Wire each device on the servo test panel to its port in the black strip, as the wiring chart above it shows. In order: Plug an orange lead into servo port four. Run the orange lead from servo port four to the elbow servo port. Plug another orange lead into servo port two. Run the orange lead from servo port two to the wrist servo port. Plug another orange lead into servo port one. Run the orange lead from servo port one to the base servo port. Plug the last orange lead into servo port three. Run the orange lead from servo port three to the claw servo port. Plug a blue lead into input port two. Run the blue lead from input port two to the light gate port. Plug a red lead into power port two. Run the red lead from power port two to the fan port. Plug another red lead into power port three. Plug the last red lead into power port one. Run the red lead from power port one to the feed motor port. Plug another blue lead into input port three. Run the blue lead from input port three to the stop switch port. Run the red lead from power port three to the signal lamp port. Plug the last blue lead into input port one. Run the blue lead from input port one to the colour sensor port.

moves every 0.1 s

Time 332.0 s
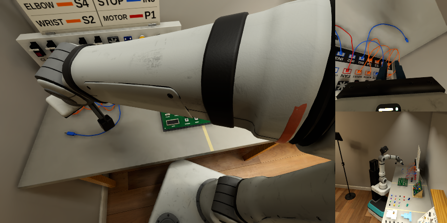C555 R434580312449578537441500419021e546511252 E521556

R470514476498480497500
R460526488498480496500
R457533496498480496500
R459540503498482496500
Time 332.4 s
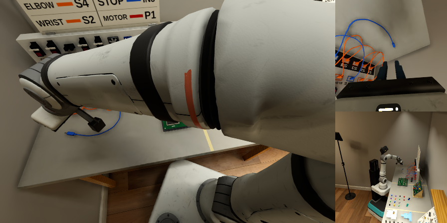C555 R422587305446581522463500407021e533512258 E521556

R465544506498485497500
R477539505499490498500
R489530503
R497516501
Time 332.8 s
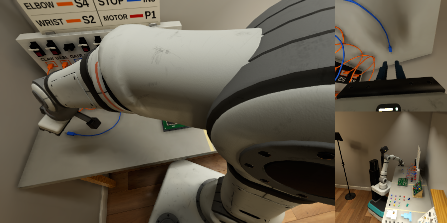C555 R410604307446584510481499402021e518516265 E521556

R499507501500500500500
hold
hold
hold
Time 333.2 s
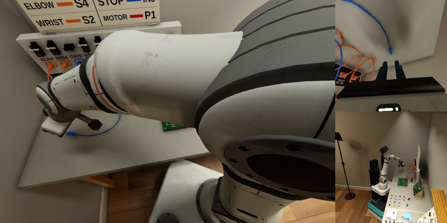C555 R410606307446584510481499402021e517516266 E521556

R492514501501498504500
R484528503502496507500
R485539505502496506500
R491537503501498504500
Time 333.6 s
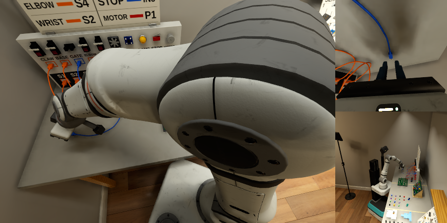C555 R405617308440579509485500401021e511519269 E521556

R497527501
R499516500
R500506500
R500502500
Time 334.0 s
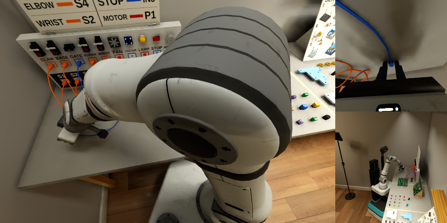C555 R404623308439579509485500401021e507521271 E521556

hold
hold
hold
R500502500500500500479
hold
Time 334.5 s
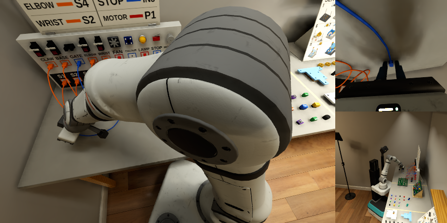C555 R404623308439578509485500401021e507521271 E521556

hold
R500502500500500499500
hold
hold
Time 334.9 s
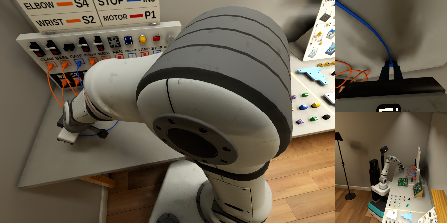C555 R404623308439579509485500401011e507521271 E521556

hold
hold
R501489502
R503476503500502500500
R508460506500505500500
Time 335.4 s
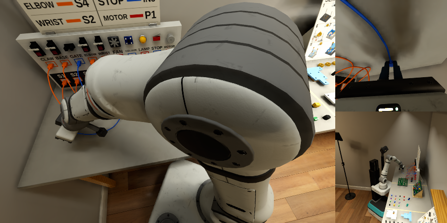C555 R405621308439579509485500401011e510520270 E521556

R515454510500509499500
R523455515500514499500
R528461518500517500500
R531469520499519500500
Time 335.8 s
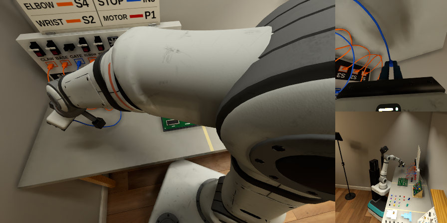C555 R413601314442579520467500405011e522515264 E521556

R532475521499520499500
R533479523500520499500
R533480524500520499500
R535482525499519500500
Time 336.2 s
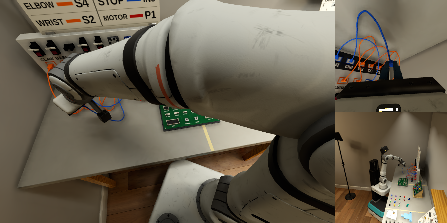C555 R426592323450580534443500418011e532513260 E521556

R536483528499519500500
R537485532500520500500
R537486536501520500500
R537490538501520500500
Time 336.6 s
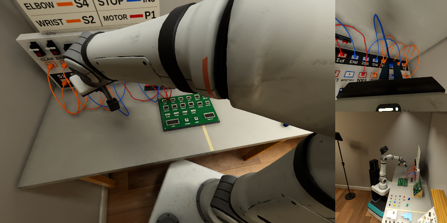C555 R439586334459580545425499434011e537512258 E521556

R535493540501520500500
R532497542501520500500
R529500543501519500500
R526503546501519500500
